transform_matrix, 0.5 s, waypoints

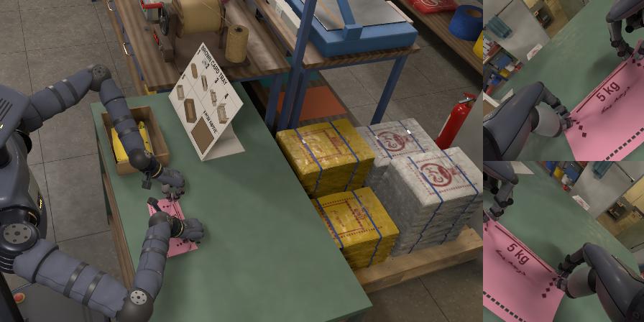R 558 -112 873, 4 6 -100, 98 21 6, 1, tips 15 37 124, 23 54 126, 7 53 125, -10 43 56, -22 42 51. L 555 70 874, 4 -6 -100, -98 20 -5, 0, tips 16 -34 125, 18 -50 125, 8 -48 125, -10 -43 56, -22 -42 51. Base. Camera 245 -1033 2270, 31 62 -72, 93 -34 11
right matrix: -0.208 0.977 0.044 0.558 0.977 0.205 0.064 -0.112 0.054 0.056 -0.997 0.873; gripper: 0.001; thumb: 0.015 0.037 0.124; index: 0.023 0.054 0.126; middle: 0.007 0.053 0.125; ring: -0.010 0.043 0.056; little: -0.022 0.042 0.051
left matrix: -0.200 -0.979 0.041 0.555 -0.978 0.198 -0.059 0.070 0.050 -0.052 -0.997 0.874; gripper: 0.000; thumb: 0.016 -0.034 0.125; index: 0.018 -0.050 0.125; middle: 0.008 -0.048 0.125; ring: -0.010 -0.043 0.056; little: -0.022 -0.042 0.051
base: 0.000 0.000 0.000

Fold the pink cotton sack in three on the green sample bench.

right matrix: -0.209 0.975 0.071 0.557 0.977 0.205 0.064 -0.113 0.048 0.083 -0.995 0.867; gripper: 0.000; thumb: 0.018 0.058 0.116; index: 0.021 0.044 0.122; middle: 0.006 0.044 0.120; little: -0.021 0.041 0.052
left matrix: -0.202 -0.977 0.071 0.553 -0.978 0.197 -0.066 0.071 0.051 -0.083 -0.995 0.867; thumb: 0.018 -0.060 0.116; index: 0.020 -0.037 0.120; middle: 0.005 -0.041 0.120; ring: -0.010 -0.042 0.056; little: -0.021 -0.041 0.052
